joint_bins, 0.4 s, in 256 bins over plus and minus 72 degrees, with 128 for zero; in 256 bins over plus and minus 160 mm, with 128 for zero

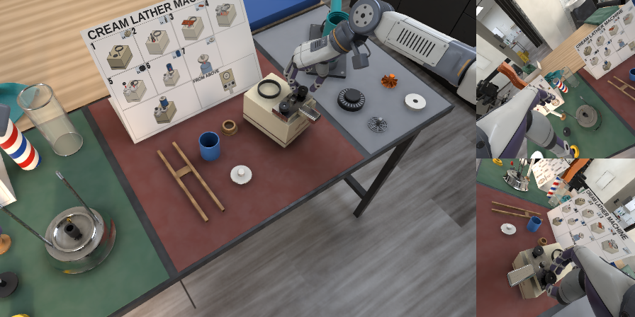R joints 89 53 -97 57 123 -59 -55, 668 -395 144, 0 0 -100, 66 75 0, 26, tips 15 26 124, 24 67 125, 6 67 125, -10 40 66, -21 39 60. L joints 96 47 -57 101 71 -102 46, 564 233 409, 0 0 -100, -100 0 0, 96, tips 15 12 123, 21 -106 124, 4 -106 125, -13 -107 122, -28 -104 102. Torso joints 681. Camera 227 82 794, 45 -29 -84, -54 -84 0

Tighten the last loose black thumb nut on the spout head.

123 116 136 103 135 104 93 70 128 128 128 128 128 128 128 128 128 128 128 128 128 128 128 128 128 128 128 128 128 128 255 128 128 128 128 128 128 128 128 128 128 128 128 128 128 128 128
